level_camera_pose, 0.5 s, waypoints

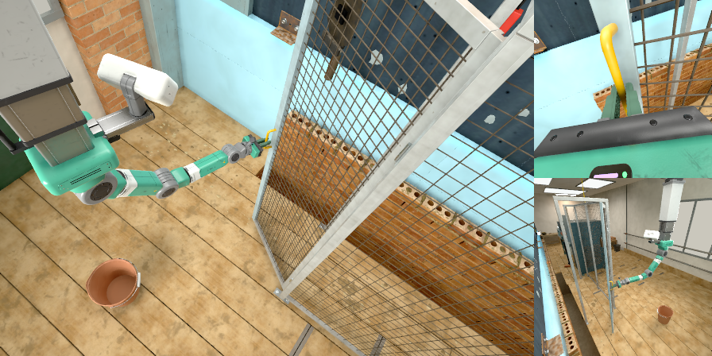R 182 1291 987, 80 20 56, 57 0 -82, 12. Base. Camera 2349, 12 85 51, 99 -14 0
R546823497580520556557500418012 B500500500

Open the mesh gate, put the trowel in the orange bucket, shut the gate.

R544823498580520557558500418000 B395471532
